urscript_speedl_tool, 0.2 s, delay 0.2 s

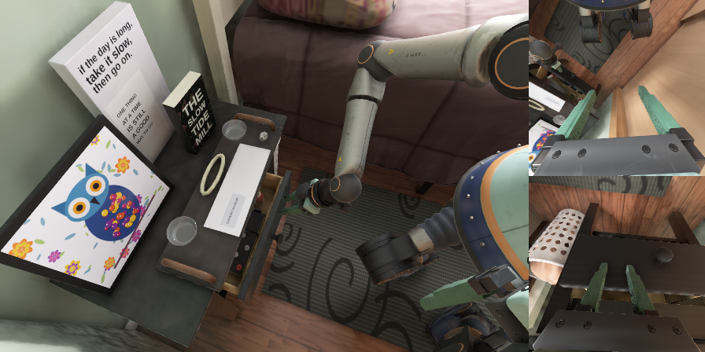R 24 732 333, -55 81 20, -35 -1 -94, 36. L 176 320 -8, 0 100 0, 42 0 -91, 80. Camera 817, -5 86 51, 100 5 0

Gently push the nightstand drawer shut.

speedl(in_tool([-0.073, -0.001, 0.064, 0.00, -0.17, 0.01]), a=5) # right
rq_move(142) # right
speedl(in_tool([0.000, 0.000, 0.000, 0.00, 0.00, 0.00]), a=5) # left
rq_move(0) # left
